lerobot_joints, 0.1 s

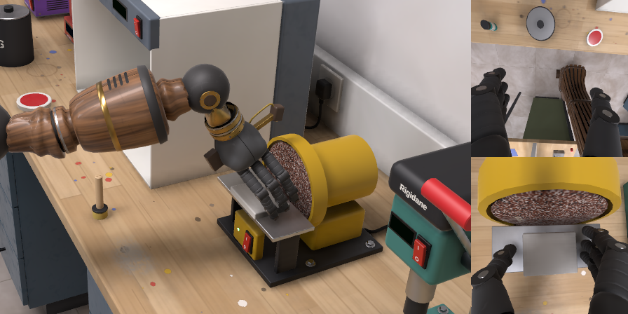R joints 44 29 58 23 -76 72, 744 -528 132, 48 -9 -87, 3 -99 11, 103, tips 0 -63 144, 23 57 147, 0 58 146, -23 58 146. L joints -8 142 120 -45 59 -69, 435 370 368, 0 0 -100, 0 -100 0, 126, tips 0 76 145, 23 -74 147, 0 -74 147, -23 -74 147. Torso joints 830. Camera 141 -1450 879, 43 73 -53, 88 -47 6
{"right_j1.pos": 43.8, "right_j2.pos": 28.7, "right_j3.pos": 58.3, "right_j4.pos": 23.4, "right_j5.pos": -75.9, "right_j6.pos": 71.5, "right_grip.pos": 82, "right_thumb_x.pos": 0.0, "right_thumb_y.pos": -63.3, "right_thumb_z.pos": 144.4, "right_index_x.pos": 23.0, "right_index_y.pos": 57.5, "right_index_z.pos": 146.8, "right_middle_x.pos": 0.0, "right_middle_y.pos": 57.6, "right_middle_z.pos": 146.3, "right_ring_x.pos": -23.0, "right_ring_y.pos": 58.1, "right_ring_z.pos": 146.2, "left_j1.pos": -8.4, "left_j2.pos": 142.1, "left_j3.pos": 119.6, "left_j4.pos": -45.0, "left_j5.pos": 59.2, "left_j6.pos": -69.3, "left_grip.pos": 100, "left_thumb_x.pos": 0.0, "left_thumb_y.pos": 75.8, "left_thumb_z.pos": 144.9, "left_index_x.pos": 23.0, "left_index_y.pos": -74.1, "left_index_z.pos": 146.5, "left_middle_x.pos": 0.0, "left_middle_y.pos": -74.1, "left_middle_z.pos": 146.5, "left_ring_x.pos": -23.0, "left_ring_y.pos": -74.1, "left_ring_z.pos": 146.5, "t1.pos": 829.6}

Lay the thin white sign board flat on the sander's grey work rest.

{"right_j1.pos": 43.2, "right_j2.pos": 29.1, "right_j3.pos": 60.4, "right_j4.pos": 23.4, "right_j5.pos": -77.4, "right_j6.pos": 72.1, "right_grip.pos": 99, "right_thumb_x.pos": 0.0, "right_thumb_y.pos": -77.7, "right_thumb_z.pos": 141.9, "right_index_x.pos": 23.0, "right_index_y.pos": 69.4, "right_index_z.pos": 146.3, "right_middle_x.pos": 0.0, "right_middle_y.pos": 68.1, "right_middle_z.pos": 146.8, "right_ring_x.pos": -23.0, "right_ring_y.pos": 68.1, "right_ring_z.pos": 146.7, "left_j1.pos": -8.3, "left_j2.pos": 142.1, "left_j3.pos": 119.7, "left_j4.pos": -45.1, "left_j5.pos": 59.2, "left_j6.pos": -69.3, "left_grip.pos": 100, "left_thumb_x.pos": 0.0, "left_thumb_y.pos": 75.8, "left_thumb_z.pos": 144.9, "left_index_x.pos": 23.0, "left_index_y.pos": -74.1, "left_index_z.pos": 146.5, "left_middle_x.pos": 0.0, "left_middle_y.pos": -74.1, "left_middle_z.pos": 146.5, "left_ring_x.pos": -23.0, "left_ring_y.pos": -74.1, "left_ring_z.pos": 146.5, "t1.pos": 829.5}
